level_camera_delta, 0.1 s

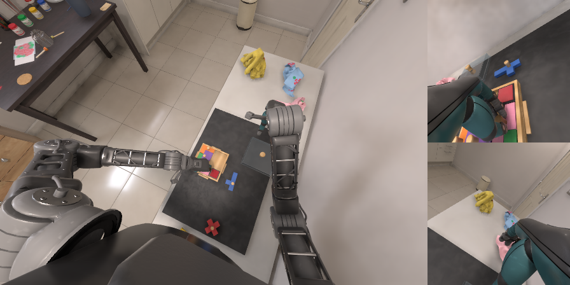R 201 514 260, 0 100 0, 41 0 91, 96, tips 15 -12 123, 21 106 124, 4 106 125, -13 107 122. L -56 777 104, 5 100 7, -100 5 2, 7, tips 15 -35 125, 24 -57 125, 6 -58 126, -10 -41 59. Camera 824, 0 95 31, 100 0 0

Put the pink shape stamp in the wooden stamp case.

R500500500 L500500500500500500504t500503500i500497500m500497500r500500500
